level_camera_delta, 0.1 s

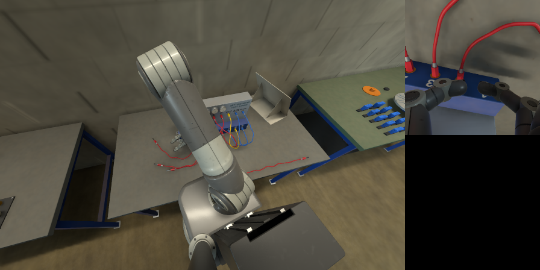R -84 819 501, -4 96 26, -92 7 -39, 16, tips 0 -21 158, 30 125 157, 0 18 160, -30 124 157. Base. Head -24 56. Camera 1698, 0 83 55, 100 0 0

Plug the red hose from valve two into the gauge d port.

R458478496506502504506t500497500i500500500m500503500r500500500 B500500500
